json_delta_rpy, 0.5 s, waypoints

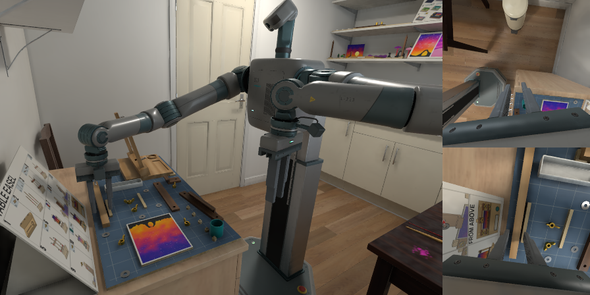R 771 -57 842, 0 0 -100, -100 -1 0, 39. L 394 379 1016, 0 -1 -100, 97 26 0, 30. Base. Camera 827 788 1324, -51 -80 -31, -85 52 5

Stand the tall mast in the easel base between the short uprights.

{"right": {"position": {"x": 0.0, "y": 0.0, "z": -10.0}, "rotation": {"roll": -0.2, "pitch": -0.2, "yaw": 0.0}}, "left": {"rotation": {"roll": 0.1, "pitch": 0.0, "yaw": 0.0}}, "base": {"forward": -0.5, "left": -0.1, "turn_left": 0.0}}
